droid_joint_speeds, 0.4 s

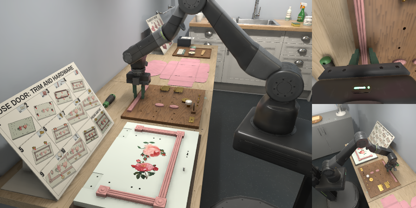R joints -11 59 64 0 56 81, 679 58 14, 0 0 -100, -94 -35 0, 29. Torso joints 501. Base. Camera -24 922 545, 51 -73 -46, -82 -57 0

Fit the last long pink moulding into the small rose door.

[0.00, 0.00, 0.00, 0.00, 0.00, 0.00, 1.00, 0.000, 0.000, 0.000, 0.000]
